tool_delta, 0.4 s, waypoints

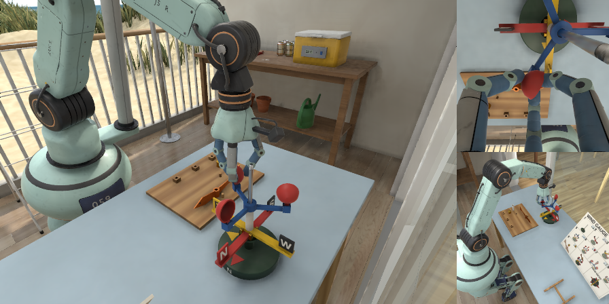R 11 312 441, 1 100 -2, -94 1 -34, 19, tips 0 -22 146, 12 10 144, -12 10 144. Base. Camera 1240, -1 51 86, 100 2 0

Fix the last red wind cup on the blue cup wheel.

R500504499500500500526t500490500i516507503m485506502 B500500500
